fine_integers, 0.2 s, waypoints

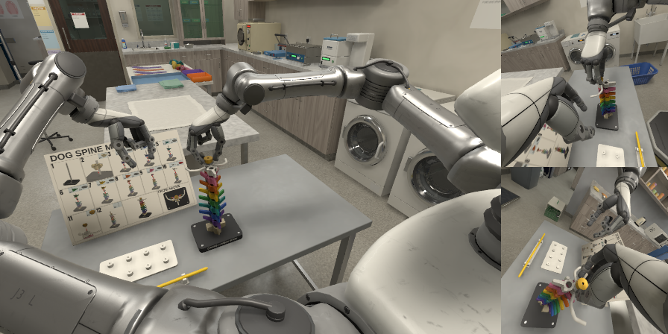R 638 123 1051, 1 -2 -100, 30 95 -1, 22, tips 15 32 134, 26 70 135, 6 69 134, -11 47 60. L 647 295 1086, -29 -17 -94, -50 87 0, 21, tips 14 -24 134, 17 -76 136, 7 -47 80, -11 -43 71. Base. Camera 21 287 1394, 77 -37 -51, -43 -90 0
63791,12338,105120,4783,30920,-239,2161,1549,3161,13364,2603,6999,13467,568,6884,13418,-1067,4691,6026,64735,29516,108581,7239,-27089,1277,2106,1425,-2450,13444,1676,-7629,13571,685,-4723,7976,-1085,-4346,7093,0,0,0

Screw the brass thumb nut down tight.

63911,12395,105125,-2748,31288,-18,2103,1531,3249,13348,2598,7030,13460,570,6866,13412,-1065,4618,6060,64796,29509,108564,7232,-27077,1283,2112,1406,-2446,13443,1667,-7602,13566,681,-4733,7998,-1085,-4302,7045,0,-1,-4
